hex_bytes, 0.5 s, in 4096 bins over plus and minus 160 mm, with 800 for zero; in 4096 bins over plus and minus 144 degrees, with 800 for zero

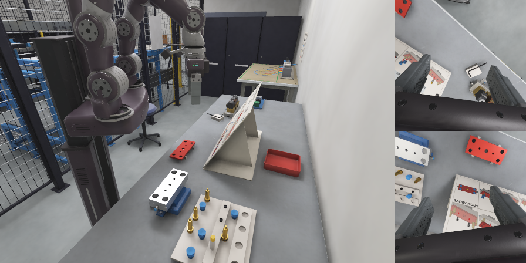R -10 208 654, 0 100 0, -12 0 99, 94. L -2 245 1016, 0 100 0, -12 0 99, 94. Base. Camera 1353, 0 47 89, 100 0 0

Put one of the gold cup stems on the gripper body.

8297F27F78007FE8000008287F27F18007FE800000899841810
